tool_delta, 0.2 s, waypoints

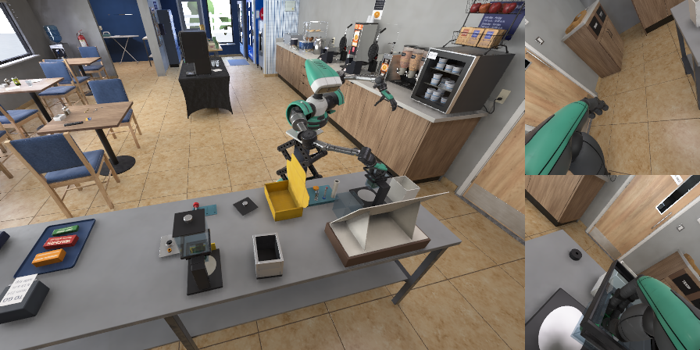R 649 801 992, 14 99 -8, 95 -11 29, 1, tips 15 39 125, 24 55 126, 6 54 125, -10 43 56, -22 42 50. L 979 669 1731, 0 100 0, -68 0 73, 96, tips 15 26 115, 21 -118 116, 4 -119 117, -12 -120 113, -29 -116 93. Base. Camera 963, 0 61 79, 100 1 0

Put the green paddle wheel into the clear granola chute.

R500500501500500500505t500498500i500502500m500504500r500499500l500500500 L500500500t500501500r500501500l500500500
